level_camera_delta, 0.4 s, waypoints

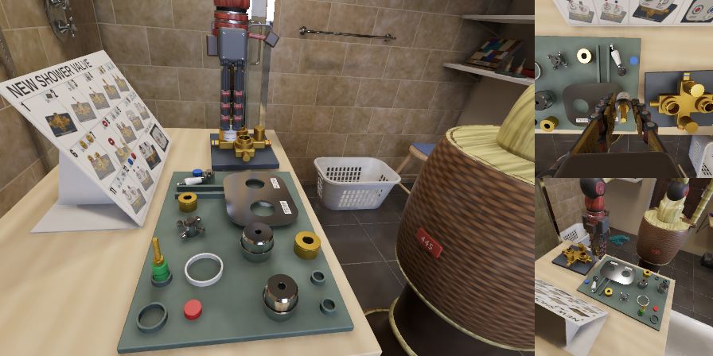R -67 199 586, 0 100 -1, -20 1 98, 28. Camera 372, 4 51 86, 100 -8 0

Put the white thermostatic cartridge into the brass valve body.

R522524638501499500495
